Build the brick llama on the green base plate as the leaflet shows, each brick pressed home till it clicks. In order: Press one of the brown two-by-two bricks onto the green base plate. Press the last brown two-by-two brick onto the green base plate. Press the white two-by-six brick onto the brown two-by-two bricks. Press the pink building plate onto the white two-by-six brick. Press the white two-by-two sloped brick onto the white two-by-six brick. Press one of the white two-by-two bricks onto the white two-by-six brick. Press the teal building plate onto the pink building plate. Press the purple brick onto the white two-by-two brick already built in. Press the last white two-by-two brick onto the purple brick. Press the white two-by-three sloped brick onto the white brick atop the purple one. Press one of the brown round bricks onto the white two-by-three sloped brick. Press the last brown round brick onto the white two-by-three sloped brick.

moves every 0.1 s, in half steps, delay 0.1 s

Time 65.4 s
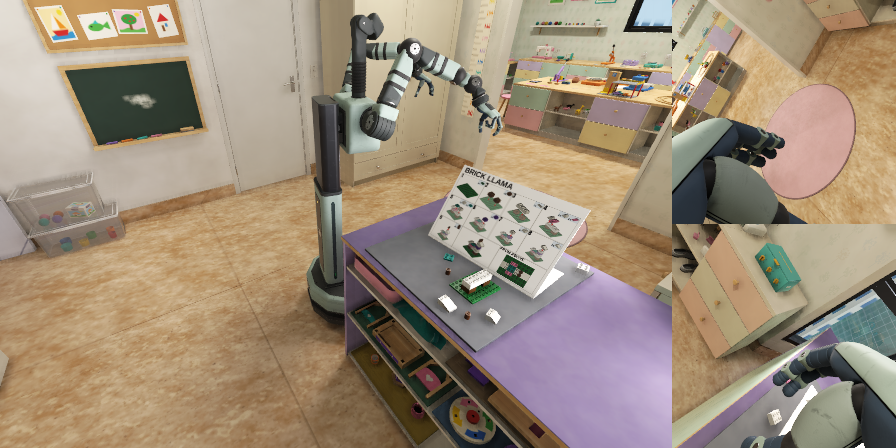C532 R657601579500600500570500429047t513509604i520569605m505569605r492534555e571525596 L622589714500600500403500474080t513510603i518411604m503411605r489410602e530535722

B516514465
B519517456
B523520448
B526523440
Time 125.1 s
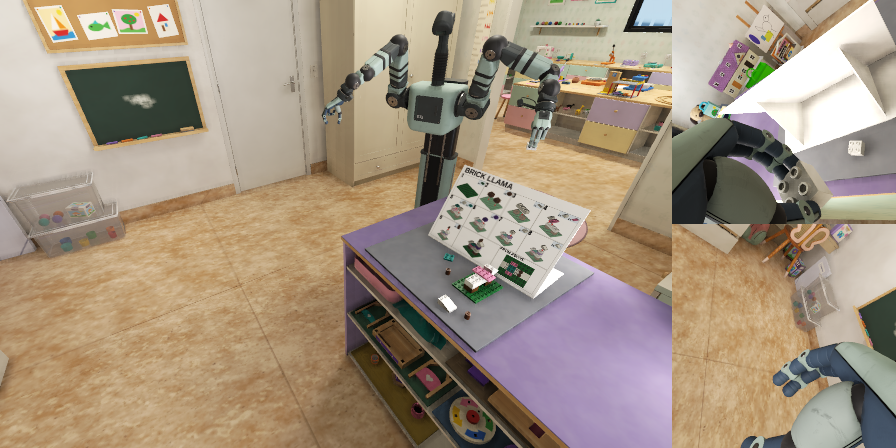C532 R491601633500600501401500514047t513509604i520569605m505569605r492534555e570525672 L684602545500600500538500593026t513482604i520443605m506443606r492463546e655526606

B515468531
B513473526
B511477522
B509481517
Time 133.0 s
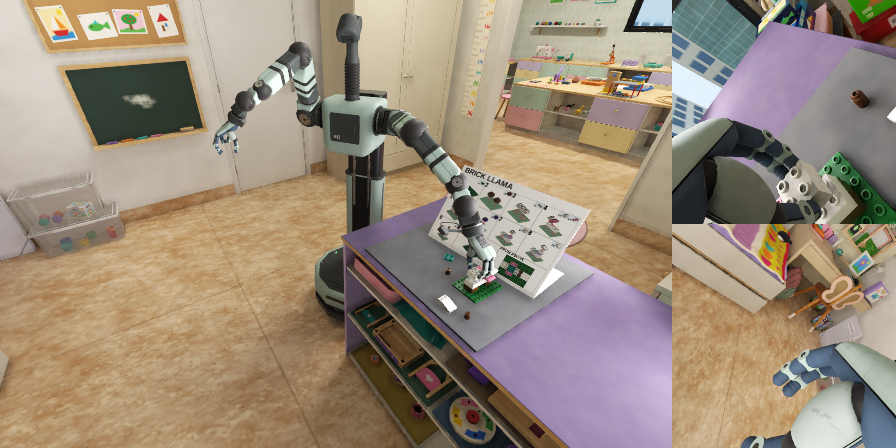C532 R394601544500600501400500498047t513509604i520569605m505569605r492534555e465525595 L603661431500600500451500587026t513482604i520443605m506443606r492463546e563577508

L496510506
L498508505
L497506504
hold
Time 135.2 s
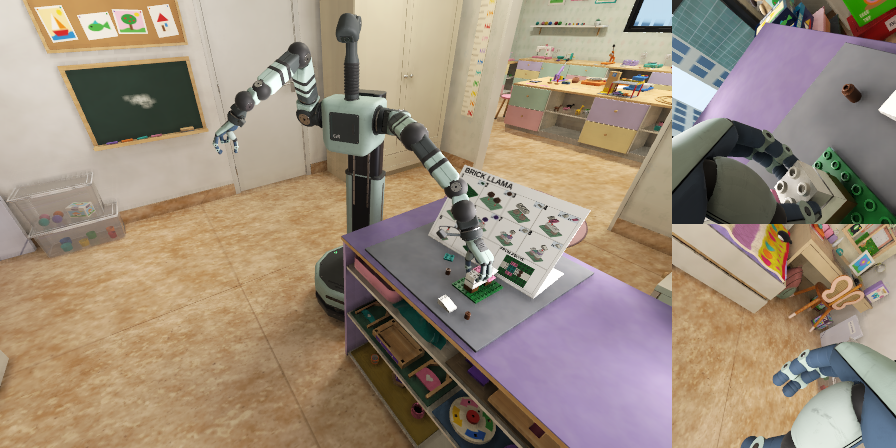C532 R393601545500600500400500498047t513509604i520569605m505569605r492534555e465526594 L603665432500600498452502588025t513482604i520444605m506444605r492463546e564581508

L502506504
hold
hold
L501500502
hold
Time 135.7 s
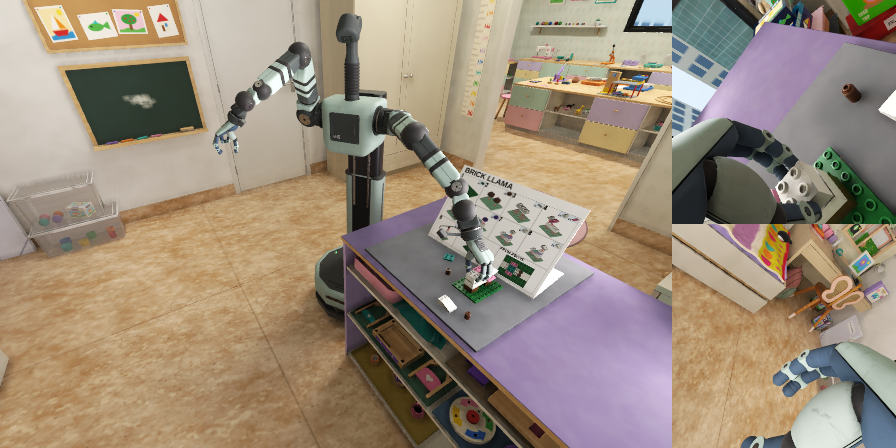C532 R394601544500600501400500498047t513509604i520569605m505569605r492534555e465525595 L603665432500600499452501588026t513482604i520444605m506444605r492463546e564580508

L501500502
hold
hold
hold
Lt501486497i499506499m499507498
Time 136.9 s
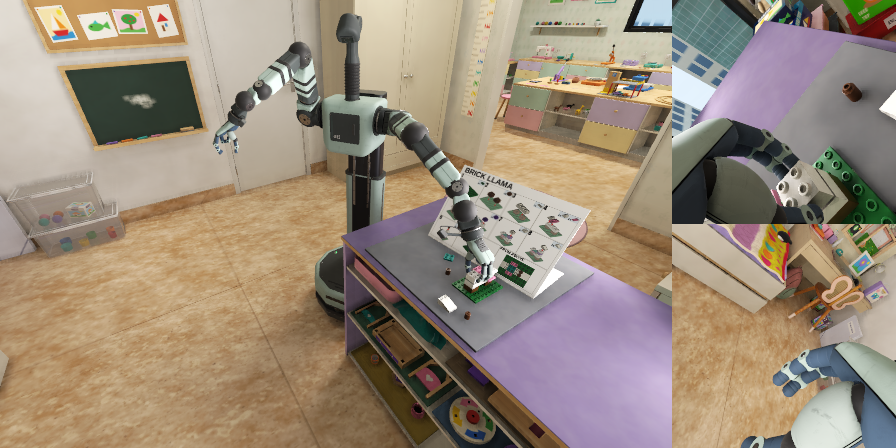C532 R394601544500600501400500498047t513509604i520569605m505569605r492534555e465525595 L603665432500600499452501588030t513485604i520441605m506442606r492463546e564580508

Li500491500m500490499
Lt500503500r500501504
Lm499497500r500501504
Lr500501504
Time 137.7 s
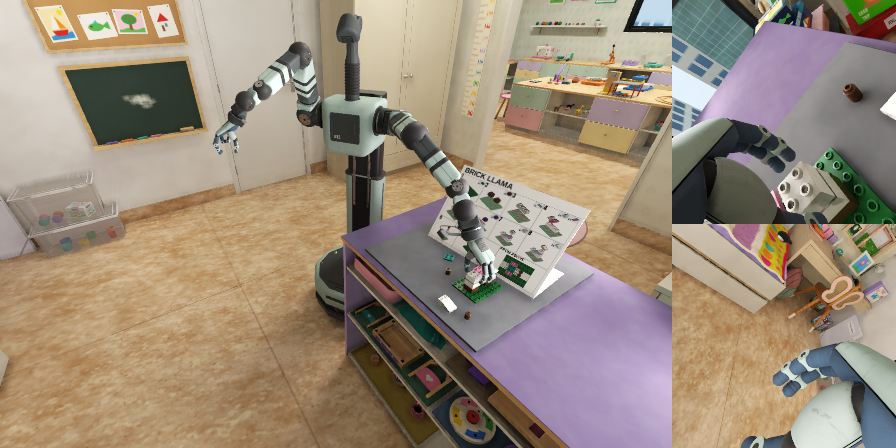C532 R394601544500600501400500498047t513509604i520569605m505569605r492534555e465525595 L603664432500600499452501588047t513491604i520432605m505431605r492466555e563578508

L500470504
L501476506502498499500
L501486506502496499500
hold
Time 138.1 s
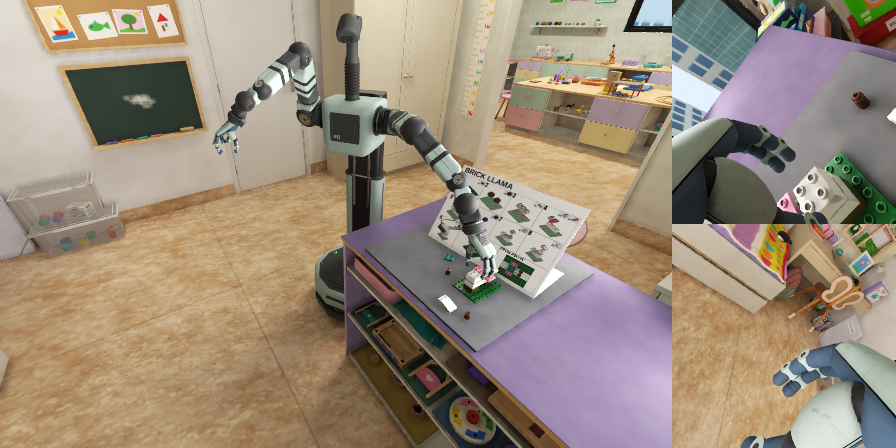C532 R394601544500600501400500498047t513509604i520569605m505569605r492534555e465525595 L603659432500600500452500588047t513491604i520432605m505431605r492466555e563575509

hold
Lt499498500i500502500m500501500
Lt499494500i500505500m500504500
Li500505500m500504500
Lt500495500i500505500m500504500
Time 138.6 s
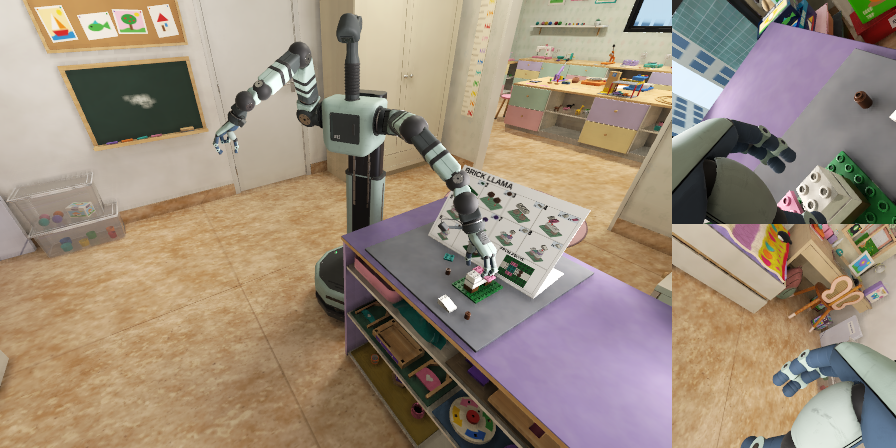C532 R394601544500600501400500498047t513509604i520569605m505569605r492534555e465525595 L603658432500600500451500587043t512489604i520433605m505432605r492466555e563574509

Lt500496500i500505500m500504500
Lt500496500i500505500m500504500
Li500505500m500504500
Lt500497500i500505500m500504500
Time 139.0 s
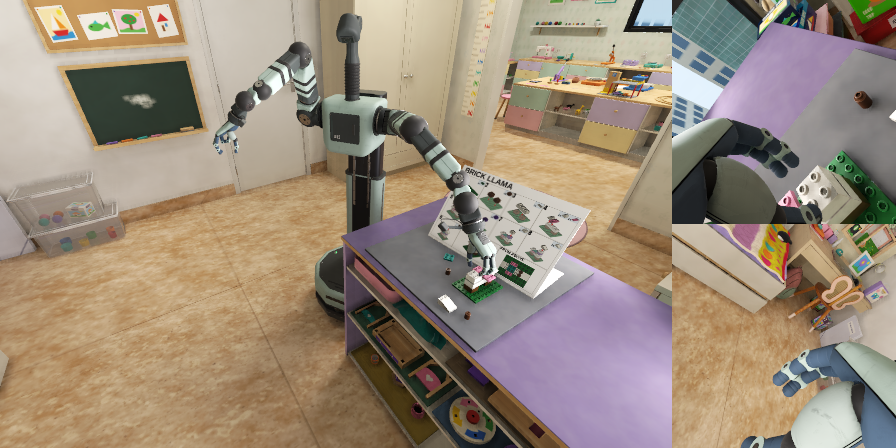C532 R394601544500600501400500498047t513509604i520569605m505569605r492534555e465525595 L603658432500600500451500587032t512483604i520440605m505437605r492466555e563574509

Lt500496500i500505500m500504500
Lt500496500i500505500m500504500
Lt500496500i500505500m500504500
Lt500496500i500505500m500504500
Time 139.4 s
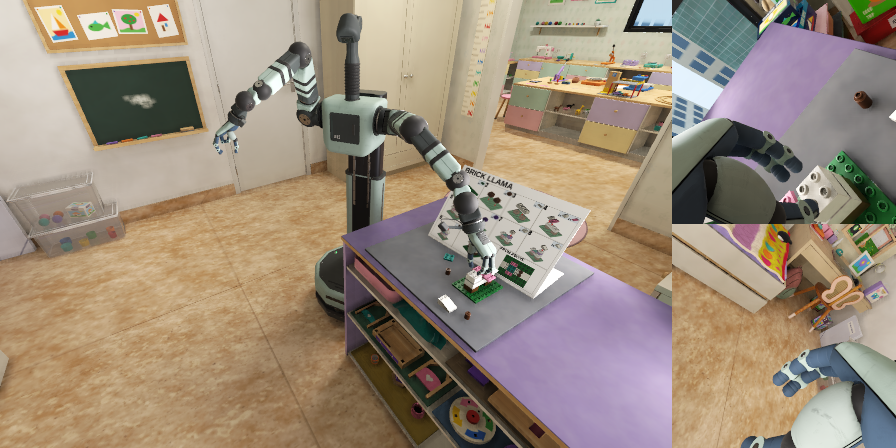C532 R394601544500600501400500498047t513509604i520569605m505569605r492534555e465525595 L603658432500600500451500587022t513479604i520446605m505442605r492466555e563574509

Lt500496500i500505500m500504500
Lt500496500i500504500m500504500
Lt500496500m500504500
Lt500496500m500504500
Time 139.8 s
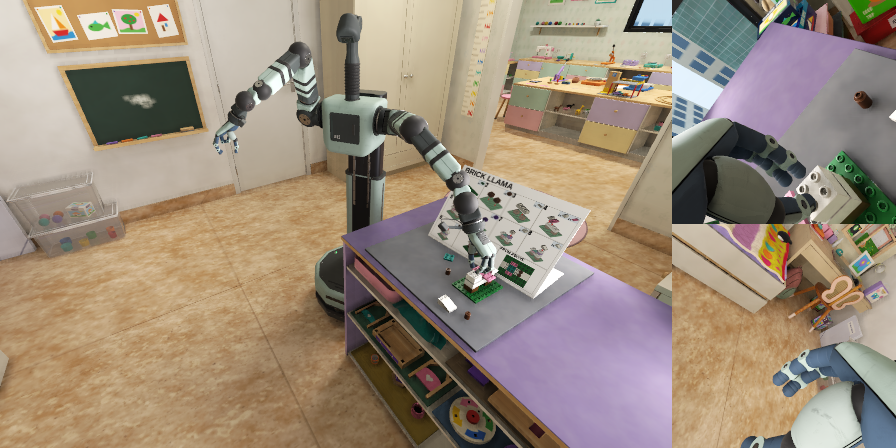C532 R394601544500600501400500498047t513509604i520569605m505569605r492534555e465525595 L603658432500600500451500587013t513475604i520452605m505447605r492466555e563574509

Lt500496500m500504500
Lm500501500
Lt500494498i499503499m500502499
Lt500499500i499500500m500501500
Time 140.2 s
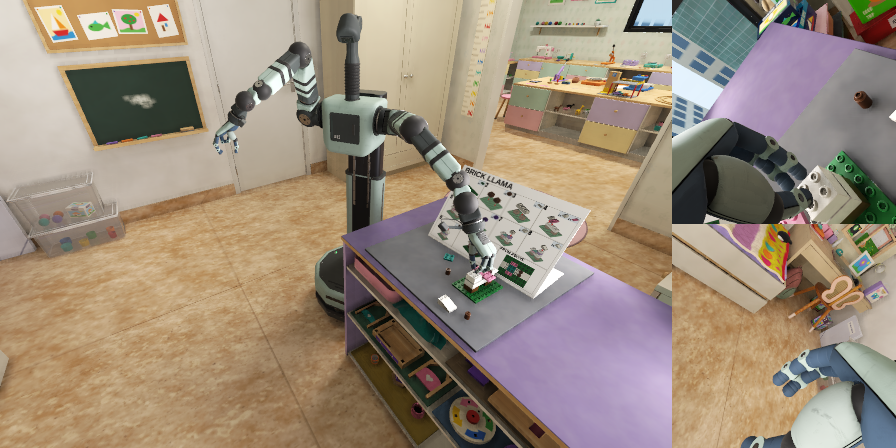C532 R394601544500600501400500498047t513509604i520569605m505569605r492534555e465525595 L603658432500600500451500587005t513470604i520453605m505452605r492466555e563574509

Lt500498500i500501500
L498504505t501492498i499504499m500503499r500500498
L498510505t502484494i499508497m500507497
L498512505t500501500i500499500m501500500r500500501
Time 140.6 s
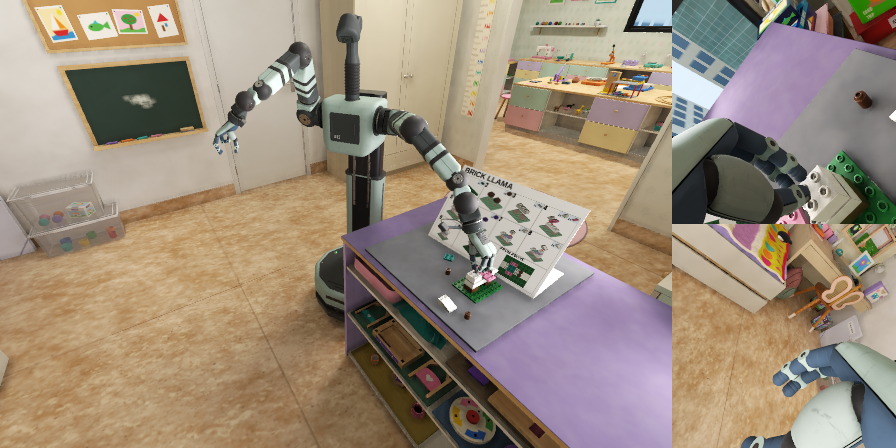C532 R394601544500600501400500498047t513509604i520569605m505569605r492534555e465525595 L603659433500600500451500587000t513464603i519456605m505454604r492466554e563575509

L499510503t500506502i501497501m500498502
L499508503
L499508503
L500514504
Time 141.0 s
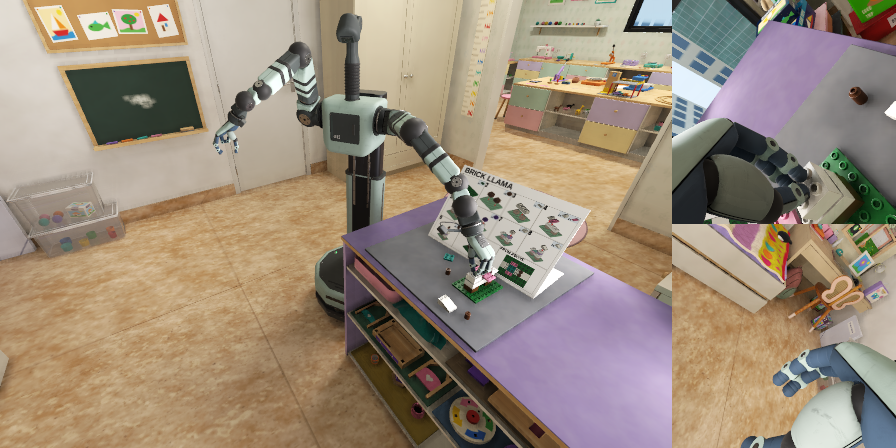C532 R394601544500600501400500498047t513509604i520569605m505569605r492534555e465525595 L603661432500600500451501587000t513467604i520455605m505454605r492466556e563576508

L500518504i500497500
L500520504t499501500m501498500
L500520504
L500522504i501497501
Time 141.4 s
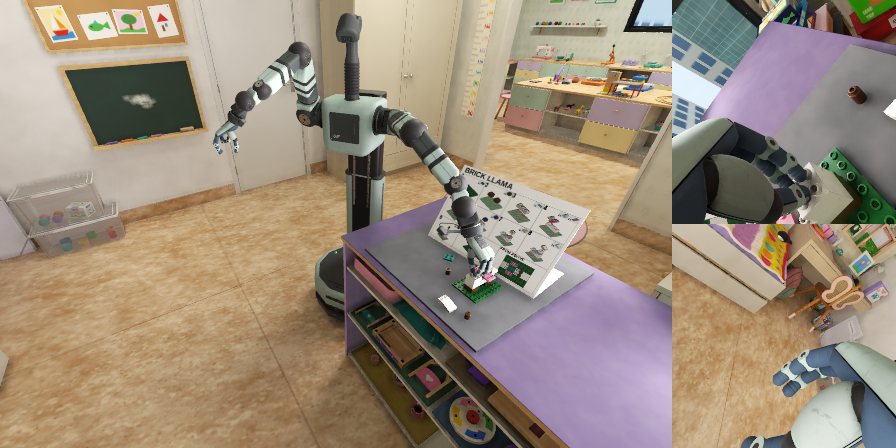C532 R394601545500600500400500498047t513509604i520569605m505569605r492534555e465525595 L603662432501600499451501587001t513468604i519454604m505454605r492466556e563578508

Li501496501
L502520504t501496499i500499500m500501500r500500499
L502518504t501491497i500502499m499504499r500500497
L503516505t502487495i499505499m499506498
hold
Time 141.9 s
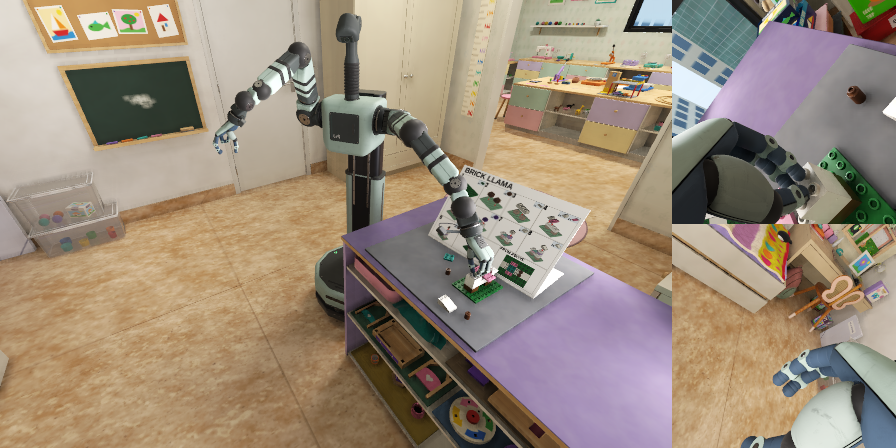C532 R393601545500600500400500498047t513509604i520569605m505569605r492534555e465526594 L603662432501600499451501587000t512467603i519454604m505455604r492466555e563578508

Lt501492497i499502500r500500498
Lt500506502i501496502m500496502r500500503
L501498502500500500500i501495502r500500503
Lt500505502i502495502
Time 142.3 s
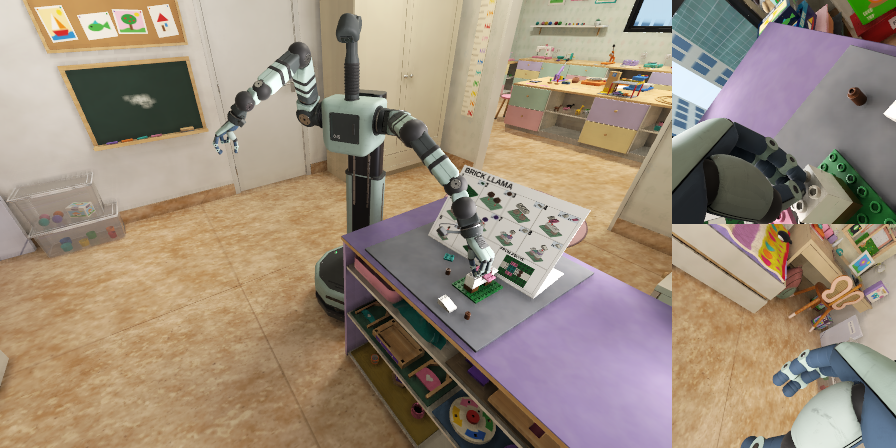C532 R394601544500600501400500498047t513509604i520569605m505569605r492534555e465525595 L603662432501600498451502587000t512463603i519456604m505456604r492466553e563578508

Lm501497501
Li501498501
hold
Lt500504500i500495501m500496500
L500496504i500494501m500495501
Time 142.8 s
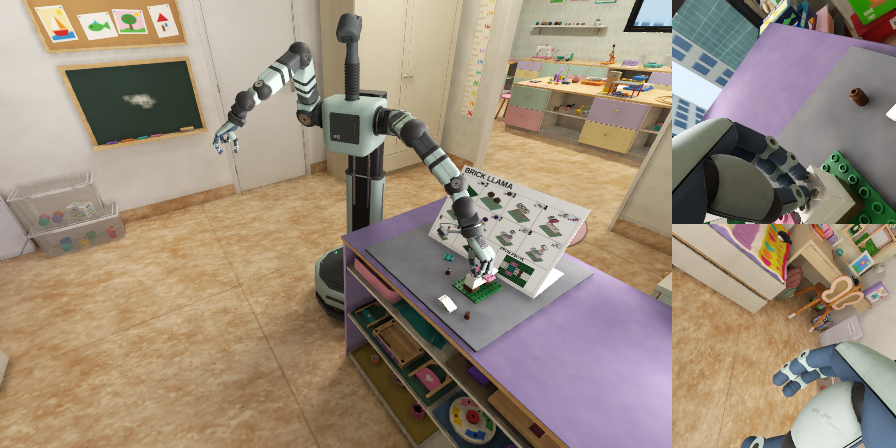C532 R394601544500600501400500498047t513509604i520569605m505569605r492534555e465525595 L603662432501600498451502587002t512468604i520453605m506453605r492466555e563577508

L500490504i500494501
R499500503 L499484503m500499500
L499480503i500501499
L497480504
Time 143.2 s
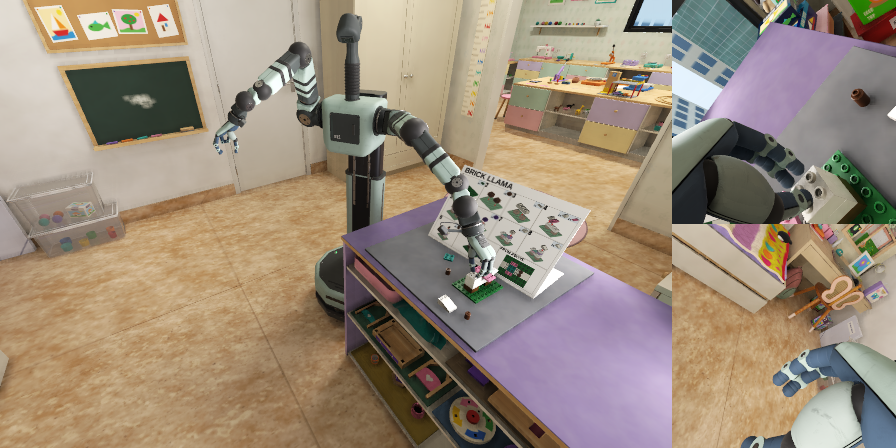C532 R394601544500600501400500498047t513509604i520569605m505569605r492534555e465525595 L604661432500600499451501587011t512472604i520447606m506449606r492466555e563576508

L497484504i500502499m500501500
L499490503i500501500
hold
hold
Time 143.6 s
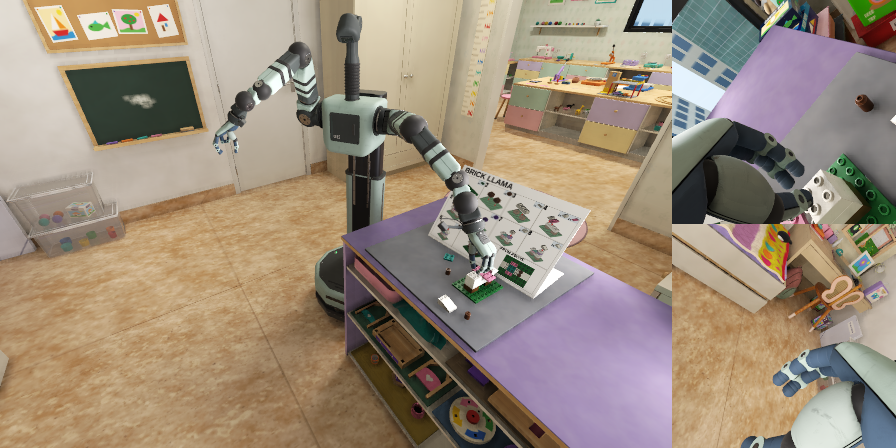C532 R394601544500600501400500498047t513509604i520569605m505569605r492534555e465525595 L603658432500600499451501587009t512472604i520450605m506450605r492466555e563574509

hold
L500484504t500503500i500497500m500497500
L499472507t500506500i500494500m500494500
L495470522500494500500t500509500i500491500m500491500
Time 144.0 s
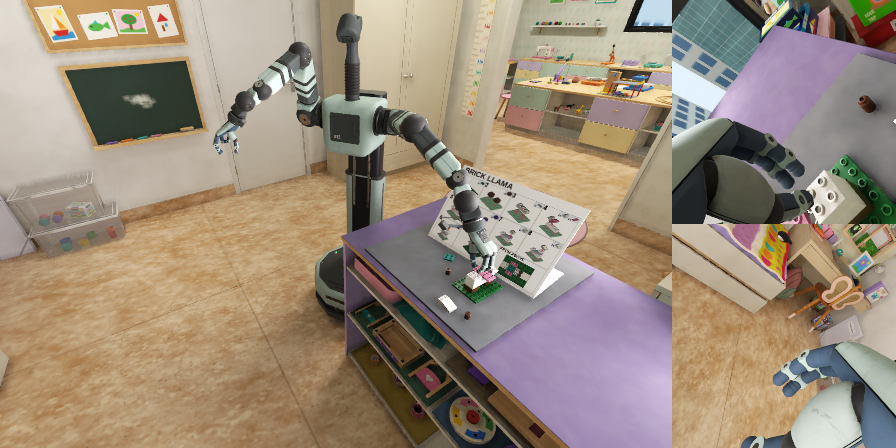C532 R394601544500600501400500498047t513509604i520569605m505569605r492534555e465525595 L604656432501600499451501587012t512473604i520448605m506449605r492466555e563573509

L494480543500484500500t500511500i500489500m500489500
L494500565500476500500t500510500i500490500m500490500
L490520583501470502500
L487532596503464501500
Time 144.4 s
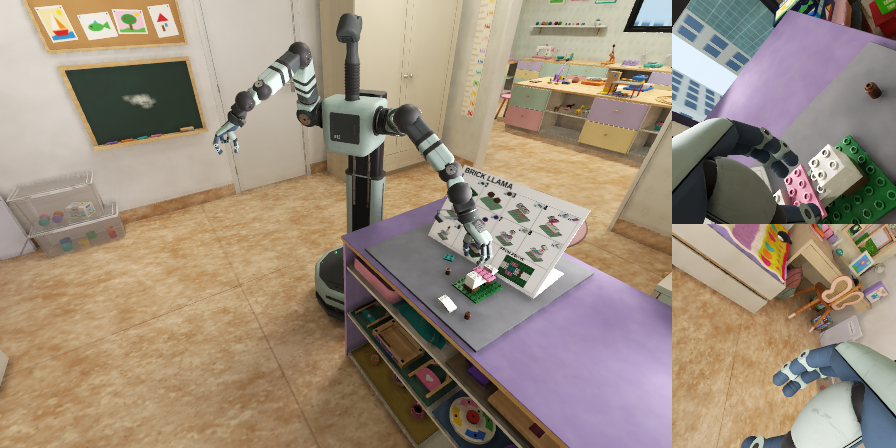C532 R394601544500600501400500498047t513509604i520569605m505569605r492534555e465525595 L602654442500600499440501580036t512485604i520436605m506436605r492466555e557566511

L485532601502462499500
L486530598502464499500e452494510
L489526590500468500500e460500509
L491530573501474502500
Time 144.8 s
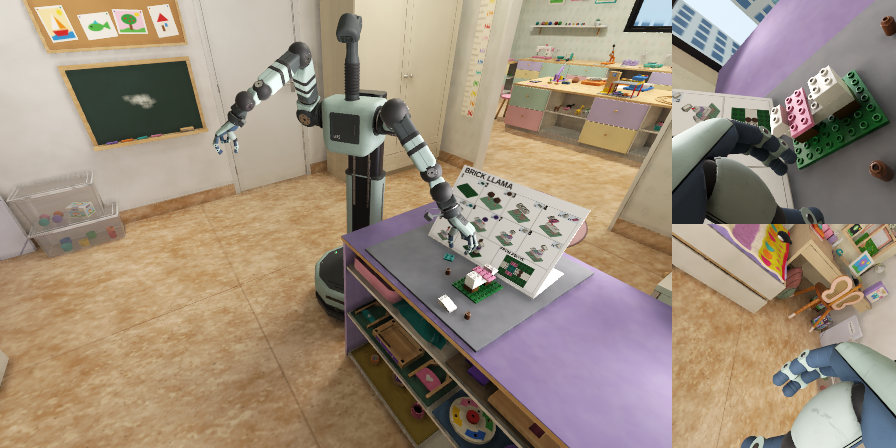C532 R394601544500600501400500498047t513509604i520569605m505569605r492534555e465525595 L600661463500600499420501561039t512487604i520434605m506434605r492466555e547562514

L492532553503482501500
L494532529502490499500
L497526513
L500514504
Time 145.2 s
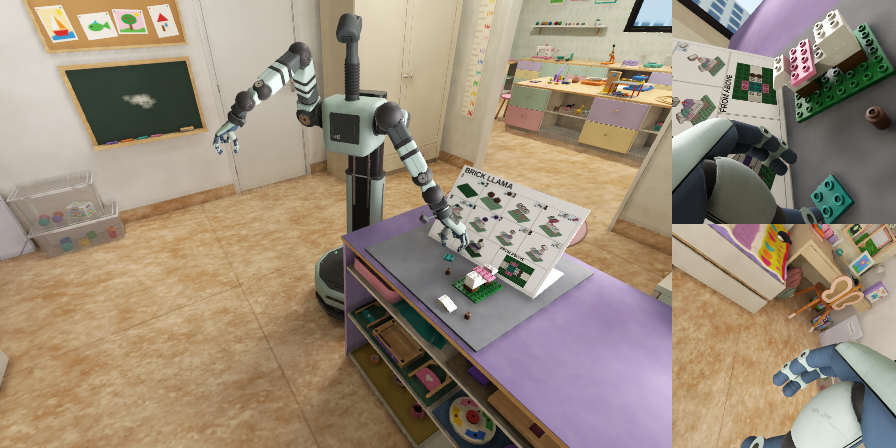C532 R394601544500600501400500498047t513509604i520569605m505569605r492534555e465525595 L598668472500600500414500551039t512487604i520434605m506434605r492466555e543564514

hold
L499498503
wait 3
L498498501
L500498500
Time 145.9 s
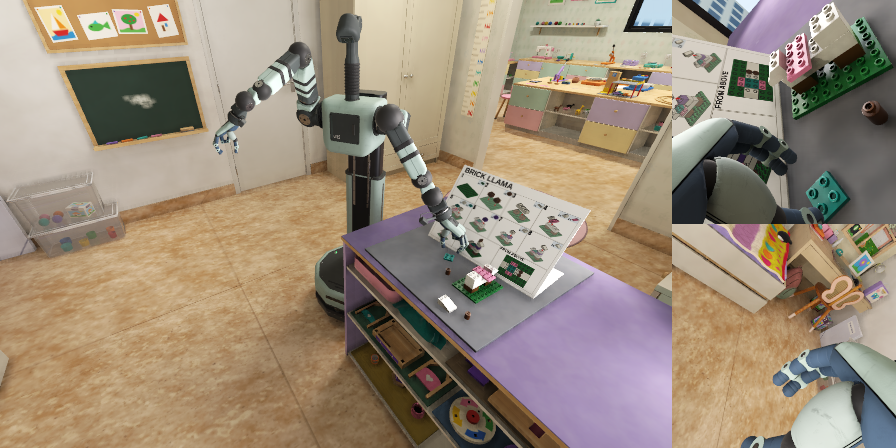C532 R394601544500600501400500498047t513509604i520569605m505569605r492534555e465525595 L598669472500600500414500551039t512487604i520434605m506434605r492466555e543566513

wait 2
L499498503
hold
Lt500501500i499499500m500501500
Lt500506501i498493501m499509496
Lt500514501i496485501m499522483
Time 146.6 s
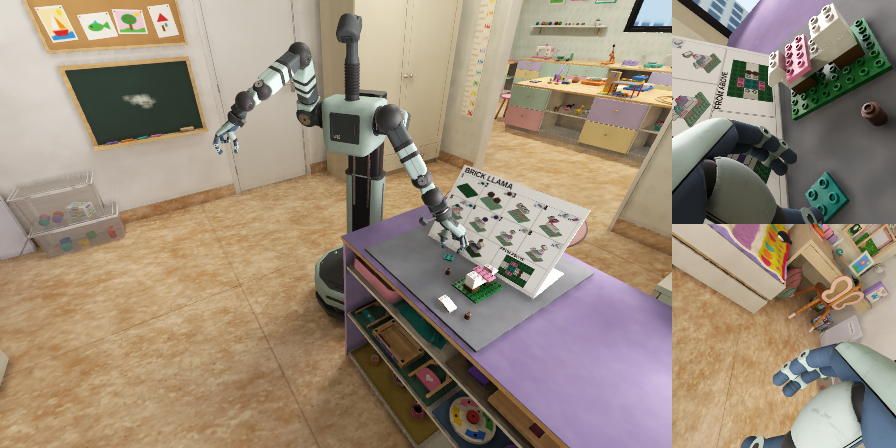C532 R394601544500600501400500498047t513509604i520569605m505569605r492534555e465525595 L598669472500600500414500551040t512487604i520434605m506435605r492466555e543566513

Lt500520499i495481499m499526467
Lt501517498i495484497m500517468
Lm500507479
Lt500505499m501501490
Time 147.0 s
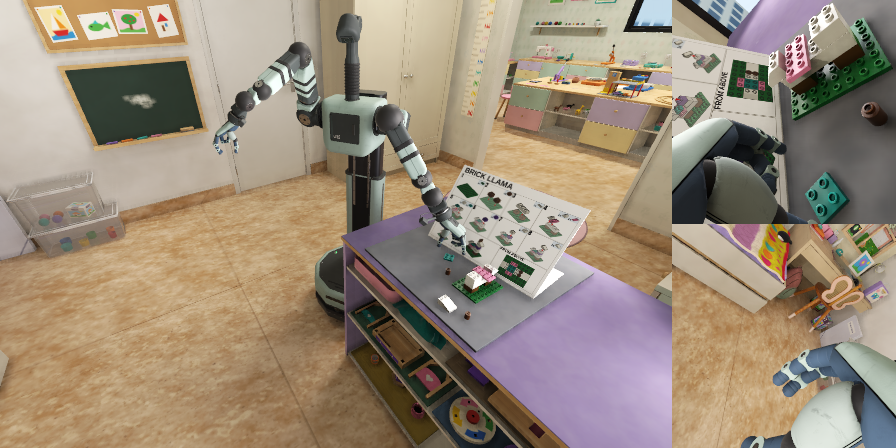C532 R394601544500600501400500498047t513509604i520569605m505569605r492534555e465525595 L598669472500600500414500551055t512506604i515415605m504462574r492466555e543566513

Lm501501494
hold
hold
Lm500500499
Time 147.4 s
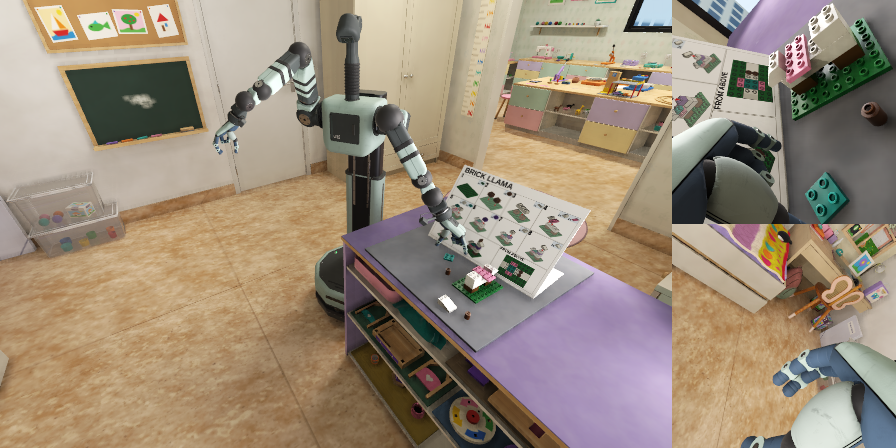C532 R394601544500600501400500498047t513509604i520569605m505569605r492534555e465525595 L598669472500600500414500551061t512511603i513411604m506464563r492466555e543566513

Li499502501
L499500503t500497501i499510499
L499504503t500493501i500513495
L499506503t500491499i500513490
L499508503t500490494i500510488
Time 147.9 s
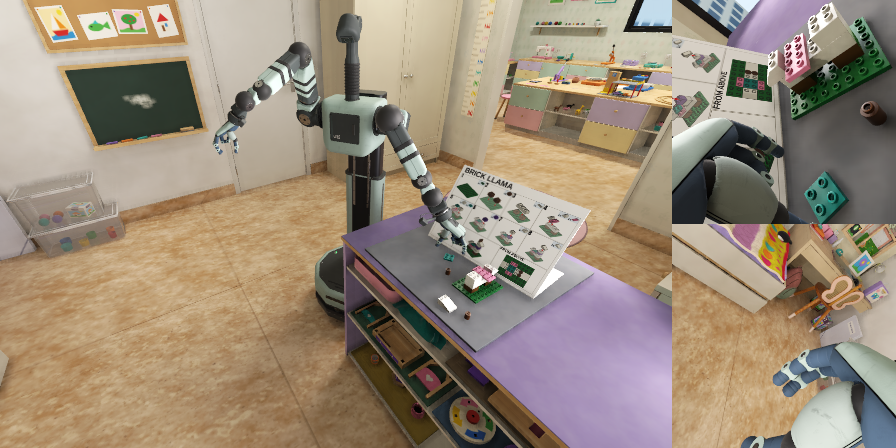C532 R394601544500600501400500498047t513509604i520569605m505569605r492534555e465525595 L598670472500600500414500551049t512506604i513424601m505463563r492466555e543567513

L500510504t500489489i500504494
L500510504t500490488i500504496
L502512504500498500500t500494496i500501499
L502512504t500498502i501505498m500500499r500500499
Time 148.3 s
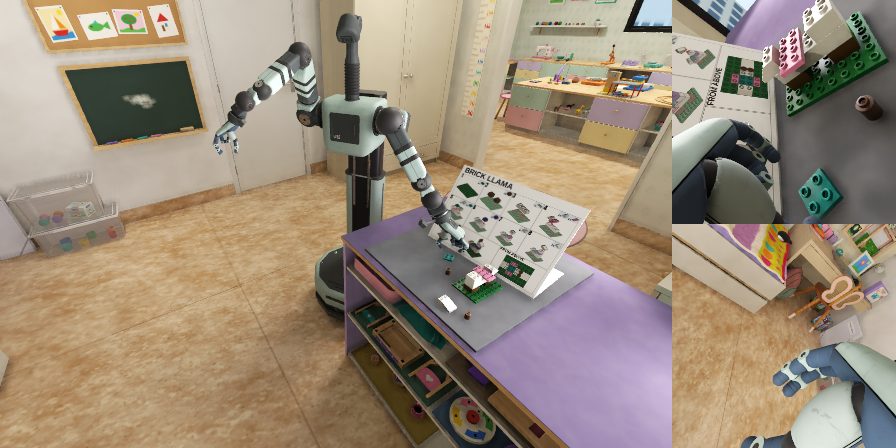C532 R394601544500600501400500498047t513509604i520569605m505569605r492534555e465525595 L598673472500600500414500551032t513492593i513431592m505463563r492466555e543569512

L500518504t500500498i500501500m499500500r500501500
L499528503t500499496
L498530501r500500501
L499524503t500500499i500501500
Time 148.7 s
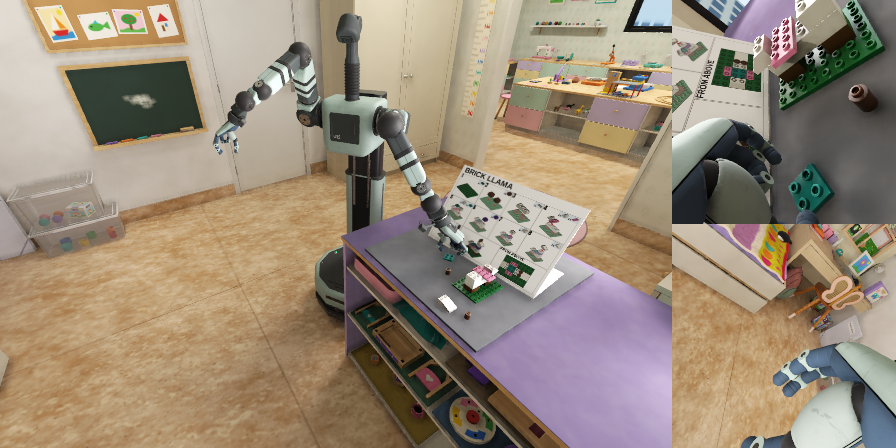C532 R394601544500600501400500498047t513509604i520569605m505569605r492534555e465525595 L599677472500600500414500550030t513491592i513433591m505463562r492467555e544572511

L501516502t500498500i500504499m501500499r500499499
L499512503t500498500i500499500m501500500r500500499
L499508503i500498500
L499504503r500500501
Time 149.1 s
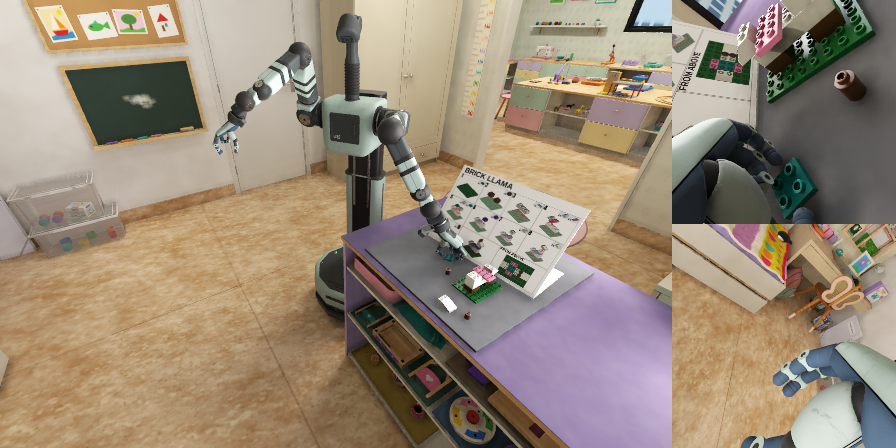C532 R394601544500600501400500498047t513509604i520569605m505569605r492534555e465525595 L598682472500600500414500550027t513489591i513434591m505463562r492466555e544577510

L499502503
hold
hold
Lt501498500i500502501
Lt501495500i500505501
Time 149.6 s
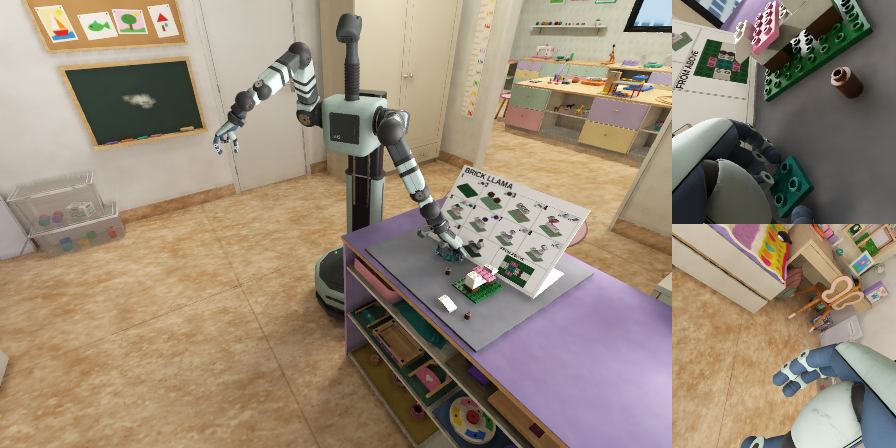C532 R394601544500600501400500498047t513509604i520569605m505569605r492534555e465525595 L598682472500600500414500550027t513488591i513433591m505463562r492466556e544577510

hold
Li501505500
Li501505500
Li501505500
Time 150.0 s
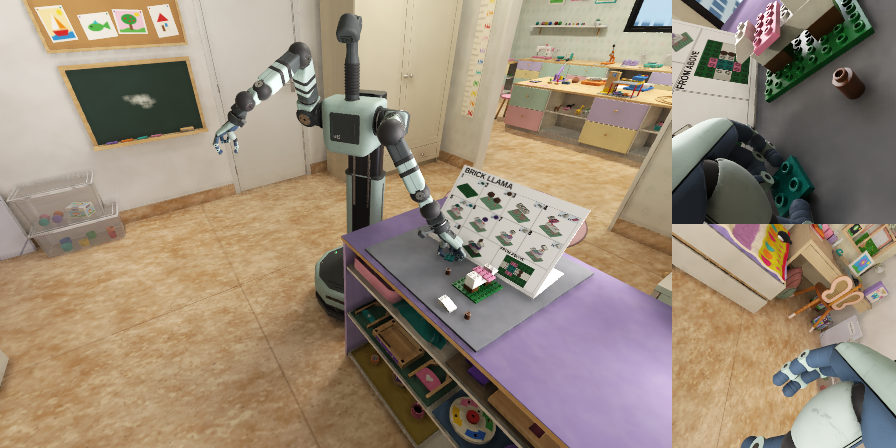C532 R394601544500600501400500498047t513509604i520569605m505569605r492534555e465525595 L599682472500600500414500550020t514483591i514437591m505463562r492466556e544577510

Lt500499500i500505500
Lt500498500i500505501
Lt500500499i500501500r500500499
Lt500497499i500502499m500500498r500500498
Lt501494498i501505498m500500497r500500497
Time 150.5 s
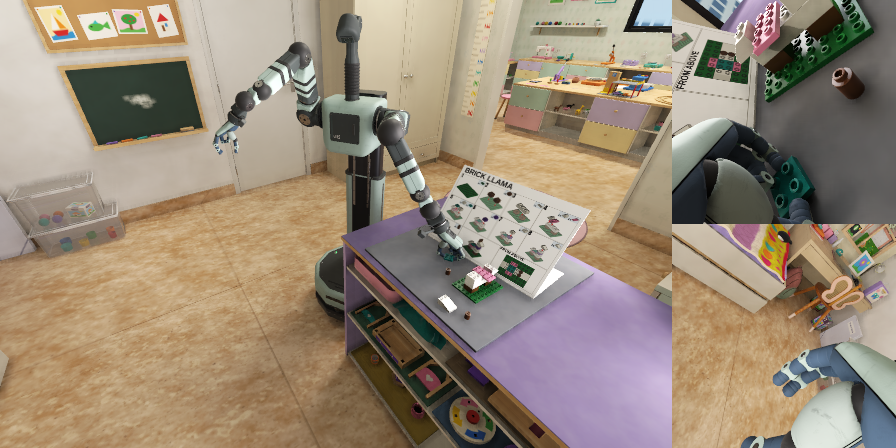C532 R394601544500600501400500498047t513509604i520569605m505569605r492534555e465525595 L599682472500600500414500550018t514483590i514441591m505463562r492466555e544577510

hold
Lt501494499i501507499m500500497r500500498
Lt500494499i501507498r500500498
Lm500500497r500500498
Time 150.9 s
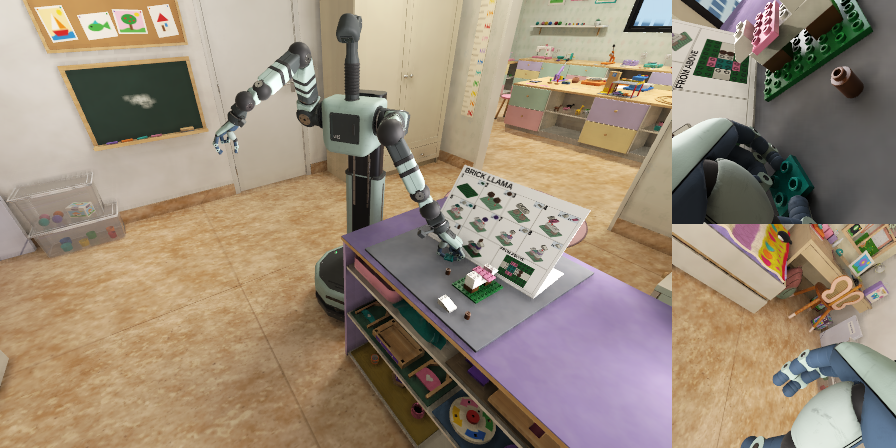C532 R394601544500600501400500498047t513509604i520569605m505569605r492534555e465525595 L598682472500600500414500550016t514481590i514442591m505463558r492466552e544577510

Lr500500498
L499496503
L499492503m500500498r500500498
L498488501
L499484503
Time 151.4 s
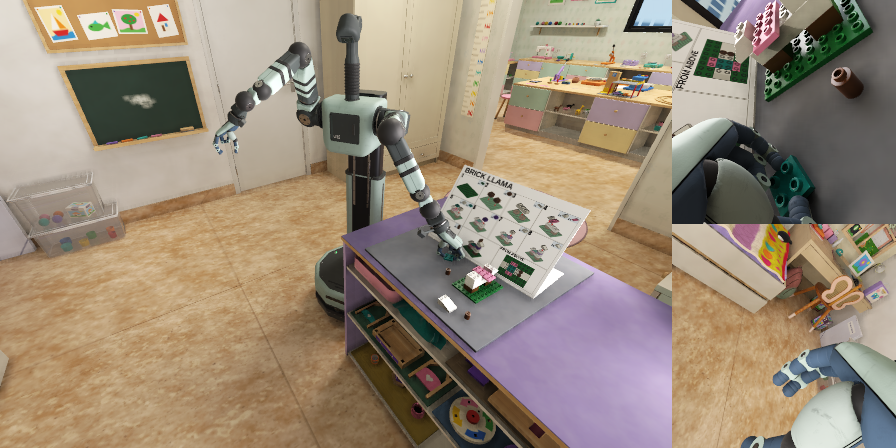C532 R394601544500600501400500498047t513509604i520569605m505569605r492534555e465525595 L598682472500600500414500550016t514481591i514442591m506463555r492466550e544576510

L500482504m500499498r500499498
L501480502
L500476500
L503470496499502503500
